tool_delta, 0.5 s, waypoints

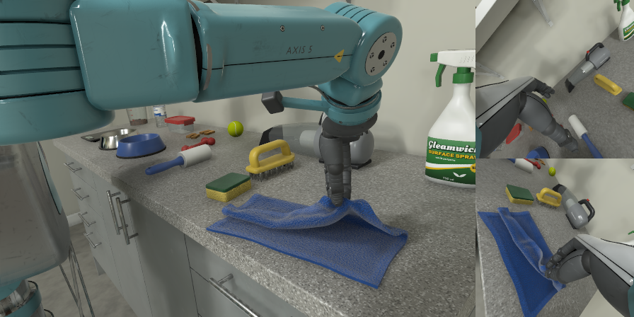R 125 197 424, -3 100 -8, 27 9 96, 0, tips 16 39 125, 22 54 126, 3 51 125. L -172 -53 844, 0 100 0, -77 0 -64, 96, tips 15 12 123, 21 -106 124, 4 -106 125. Camera 291, -3 29 96, 99 11 0

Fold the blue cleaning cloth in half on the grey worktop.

R499492506501499496500t500513495i499491496m500497499 L500500500
